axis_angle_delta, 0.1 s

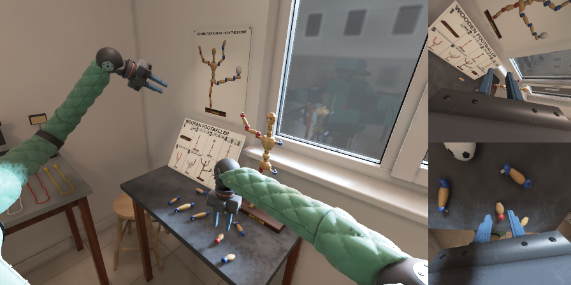R 664 -32 59, -13 -5 -99, 34 -94 0, 36. L 712 366 487, 82 -28 -50, 22 -65 72, 27. Camera 216 -413 630, 66 64 -39, 70 -72 2

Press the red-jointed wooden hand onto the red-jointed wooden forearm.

right position: 0.0 0.0 -0.4
left position: 0.0 0.0 0.0
